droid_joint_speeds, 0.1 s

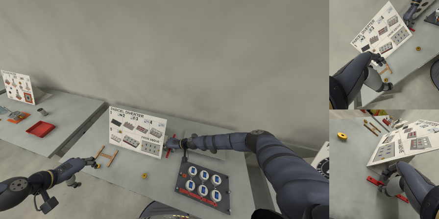R joints 57 29 -113 76 -27 3 89, 472 -47 30, 7 17 -98, 38 91 18, 19, tips 15 29 125, 24 64 125, 6 64 125, -10 40 66, -21 39 60. L joints -14 116 -49 140 -40 -22 121, 279 340 245, 0 0 -100, -90 44 0, 63, tips 15 -8 124, 24 -86 125, 6 -85 125, -10 -40 66, -22 -39 59. Torso joints 935. Base. Camera 131 -3 798, 70 -3 -71, -4 -100 0

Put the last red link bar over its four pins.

[0.00, 0.00, 0.00, 0.00, 0.00, 0.00, 0.00, 0.80, 0.000, 0.000, 0.000, 0.000, 0.000, 0.000, 0.000, 0.000, 0.000, 0.000, 0.000, 0.000, 0.000, 0.000, 0.000, 0.00, 0.00, 0.00, 0.00, 0.00, 0.00, 0.00, 0.34, 0.000, 0.000, 0.000, 0.000, 0.000, 0.000, 0.000, 0.000, 0.000, 0.000, 0.000, 0.000, 0.000, 0.000, 0.000, 0.000, 0.000, 0.000, 0.00]
